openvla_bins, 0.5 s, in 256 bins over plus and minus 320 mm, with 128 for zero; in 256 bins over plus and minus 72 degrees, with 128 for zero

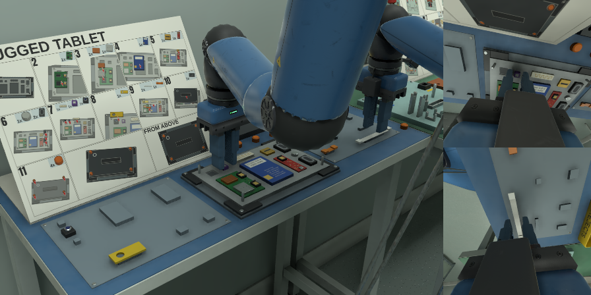R 344 -53 1101, 0 89 45, -63 -35 69, 24. L 5 23 956, 0 89 45, 77 -28 57, 21. Base. Camera 487, 0 -89 -45

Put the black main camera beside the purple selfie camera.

128 128 128 128 128 128 66 112 128 114 128 128 128 81 128 128 128
